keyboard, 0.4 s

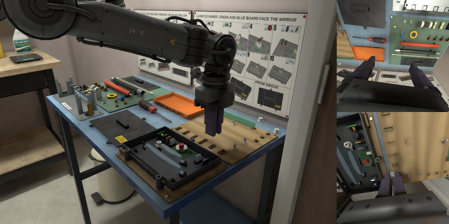R 107 319 584, 0 100 0, 79 0 62, 12. L -164 150 956, 16 98 10, -53 0 85, 94. Base. Camera 385, -1 41 91, 100 3 0

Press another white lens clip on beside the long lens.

R> a92 f1 w8 x12
